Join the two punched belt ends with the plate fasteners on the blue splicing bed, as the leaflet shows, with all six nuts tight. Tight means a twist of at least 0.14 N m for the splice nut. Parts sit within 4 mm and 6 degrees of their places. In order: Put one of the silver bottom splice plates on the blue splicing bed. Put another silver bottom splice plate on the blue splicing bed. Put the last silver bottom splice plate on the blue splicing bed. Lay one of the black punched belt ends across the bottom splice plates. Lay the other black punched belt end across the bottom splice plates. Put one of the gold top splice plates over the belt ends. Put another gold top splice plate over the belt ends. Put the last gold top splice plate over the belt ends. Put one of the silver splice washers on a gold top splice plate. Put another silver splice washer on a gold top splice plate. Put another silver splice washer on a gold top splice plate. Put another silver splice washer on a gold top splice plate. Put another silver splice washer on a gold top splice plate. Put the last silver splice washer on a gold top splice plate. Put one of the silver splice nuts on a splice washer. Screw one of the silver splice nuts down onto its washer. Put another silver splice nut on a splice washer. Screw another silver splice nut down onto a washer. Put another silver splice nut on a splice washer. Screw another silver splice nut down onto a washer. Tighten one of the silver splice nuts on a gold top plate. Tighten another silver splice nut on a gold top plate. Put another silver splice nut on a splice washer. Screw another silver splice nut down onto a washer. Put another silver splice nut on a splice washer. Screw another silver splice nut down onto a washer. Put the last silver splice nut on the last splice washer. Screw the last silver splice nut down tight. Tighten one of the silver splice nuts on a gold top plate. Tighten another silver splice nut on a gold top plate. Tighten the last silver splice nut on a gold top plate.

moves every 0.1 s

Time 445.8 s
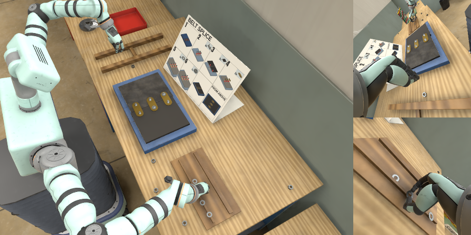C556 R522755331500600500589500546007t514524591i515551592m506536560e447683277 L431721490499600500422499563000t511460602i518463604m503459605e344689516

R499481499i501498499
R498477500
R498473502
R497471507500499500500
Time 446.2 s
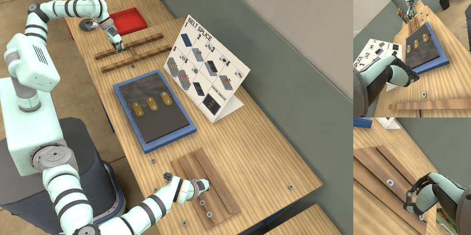C556 R522745331500600500589500545007t514524591i516551592m506536560e445682276 L431721490499600500422499563000t511460602i518463604m503459605e344689516

R494477517500498500500
R491485527
R490492534500499500500
R490497536
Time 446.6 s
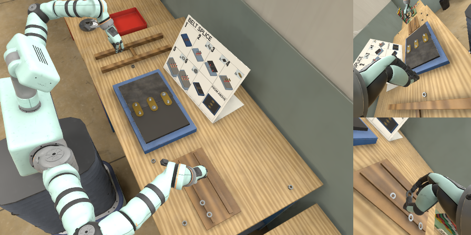C556 R518739342500600499588500547007t514524591i516550592m506536560e447681278 L431721490499600500422499563000t511460602i518463604m503459605e344689516

R489498536501499500500
R488498535501498500500
R488498535
R488499536500499500500
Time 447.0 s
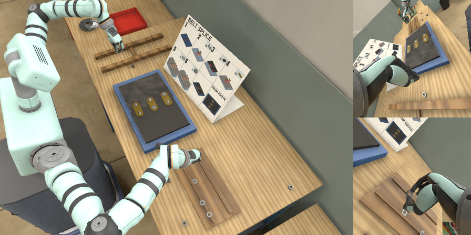C556 R514739356500600500587500549007t514524591i516550592m506536560e455682284 L431721490499600500422499563000t511460602i518463604m503459605e344689516

R489499536500498500500e520498521
R490499536
R489498535
R488498535501499500500
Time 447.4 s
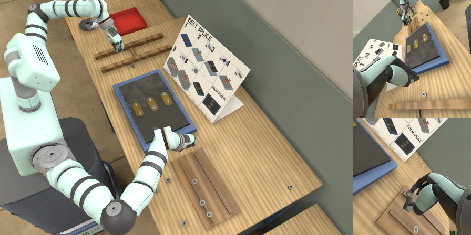C556 R509739374500600499586501550007t514524591i516550592m506536560e463682293 L431721490499600500422499563000t511460602i518463604m503459605e344689516

R488498535
R488499535500498500500
R488498535
R489498536
